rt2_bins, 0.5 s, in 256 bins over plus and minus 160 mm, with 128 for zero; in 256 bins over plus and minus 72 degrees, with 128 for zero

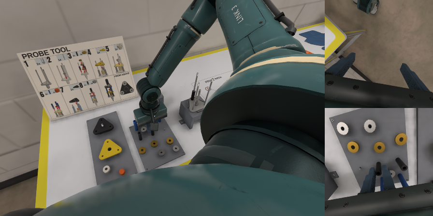R 357 -266 854, 0 0 -100, 34 94 0, 17. L 278 361 982, 0 -1 -100, -29 96 -1, 110. Base. Head -45 49. Camera 85 -55 1367, 47 -47 -75, -70 -71 0

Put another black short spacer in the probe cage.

0 128 128 132 128 128 128 255 128 128 128 128 128 128 0 128 128 128 128 128
